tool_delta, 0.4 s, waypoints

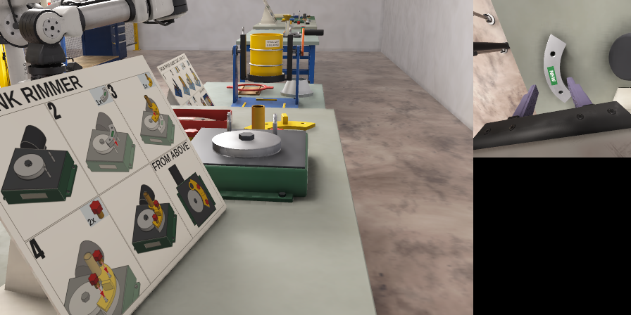R -369 288 1014, 0 100 0, 99 0 -11, 58. Base. Camera 369, 0 31 95, 100 1 0

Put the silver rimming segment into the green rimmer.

R500504564500500501495 B500500500
